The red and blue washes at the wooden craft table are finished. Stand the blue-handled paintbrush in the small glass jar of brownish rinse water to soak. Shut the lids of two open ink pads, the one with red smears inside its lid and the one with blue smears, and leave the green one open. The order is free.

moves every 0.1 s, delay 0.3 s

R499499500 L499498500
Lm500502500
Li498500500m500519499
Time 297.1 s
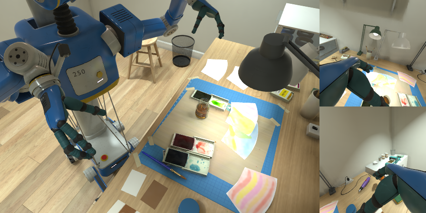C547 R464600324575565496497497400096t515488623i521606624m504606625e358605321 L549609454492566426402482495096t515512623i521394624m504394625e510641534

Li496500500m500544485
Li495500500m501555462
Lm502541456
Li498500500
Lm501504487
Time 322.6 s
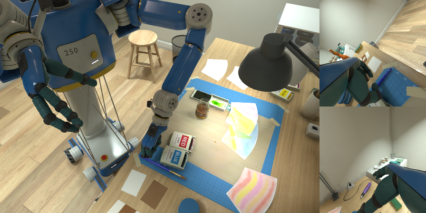C547 R464575324575565496497497400096t515488623i521606624m504606625e358579321 L494686360513599492556500583011t518471606i518434607m506457574e536592444

L497518494
L498513497499498500500m500500501
L499510500
L499509501
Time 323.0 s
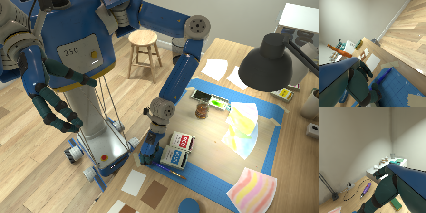C547 R464575323575566496497497400096t515488623i521606624m504606625e358579321 L493694357513599493549500587009t518470606i518435607m506457573e535603442

L500505501
hold
hold
L500499501t500498499i500501500
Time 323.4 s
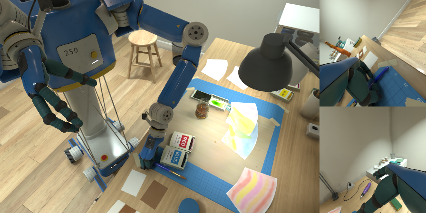C547 R463575324575565496497497400096t515488623i521606624m504606625e358579321 L492699356513599492548500588010t518471607i518435608m506457574e534608442

L500498501t500495498i500504499m500500498
Lt501491496i501507497m500500497
Lt501492497i502507497m500500497
Lt501494498i501506498m501500497
Lt499502503i499501503m500499503
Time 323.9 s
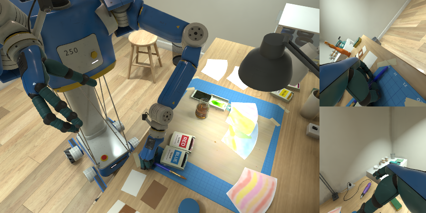C547 R463575324575565496497497400096t515488623i521606624m504606625e358579321 L492699356513599492548500588006t518468605i518437607m506457573e534609442

Lt499505502i499499502
Lt500501500i500502500m500499500
Lt501493497i502508496m500500497
hold
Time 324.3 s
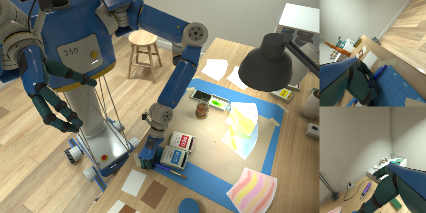C547 R463575324575565496497497400096t515488623i521606624m504606625e358579321 L492699356513599492548501588000t518463605i518442607m506457572e534609442

Lt499502502i499498502m500500503
Lt499499500i499501500m500500503
Lt500495498i500504498m500500499
Lt501496498i501504498
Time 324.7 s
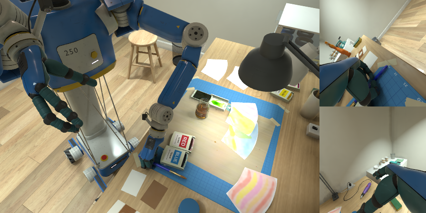C547 R463575324575565496497497400096t515488623i521606624m504606625e358579321 L492699356513599492548501588000t518464605i520444606m506456570e534609442

Lt500497499i500503499m500500497
Lm500500497
Lt500496498i500504498m500500497
Lt501495498i501505498
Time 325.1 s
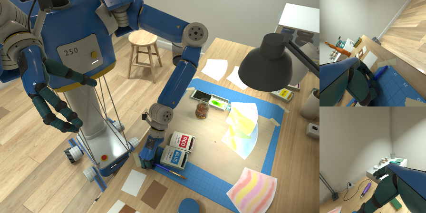C547 R463575324575565496497497400096t515488623i521606624m504606625e358579321 L492699356513599492548501588000t518463605i519444607m506456570e534609442

Lm500499498
L500498501t501494497i501506497m500499498e500495497
L500495501
L500490501t501492496i501507496m500500498
L500485501
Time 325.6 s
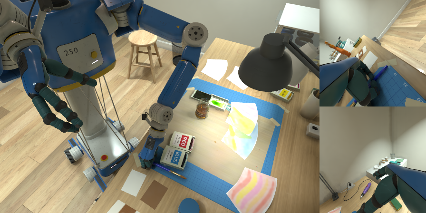C547 R463575324575565496497497400096t515488623i521606624m504606625e358579321 L492699356513599492548501588000t518463606i519444607m506456567e534609442

L500480502500499501500
L500475502500498503500m500499498
L502469503500495508500
L506464505500493513500
